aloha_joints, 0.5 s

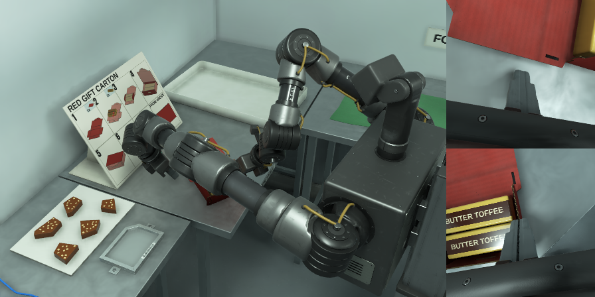R joints 125 -13 -120 122 -74 -7 64, 479 -59 58, 56 -22 -80, -40 -92 -3, 1. L joints 99 -3 -134 33 -46 71 37, 671 53 28, -22 -48 -85, -91 41 0, 0. Torso joints 622. Base. Camera -154 959 1023, 46 -66 -59, -82 -57 -1
[1.728, -0.047, -2.339, 0.582, -0.802, 1.235, 0.640, 0.00, 2.179, -0.224, -2.086, 2.130, -1.291, -0.119, 1.110, 0.01, 0.622, 0.000, 0.000, 0.000]

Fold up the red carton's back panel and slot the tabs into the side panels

[1.693, -0.106, -2.343, 0.516, -0.771, 1.235, 0.689, 0.00, 2.180, -0.243, -2.090, 2.133, -1.303, -0.125, 1.131, 0.00, 0.622, 0.000, 0.000, 0.000]
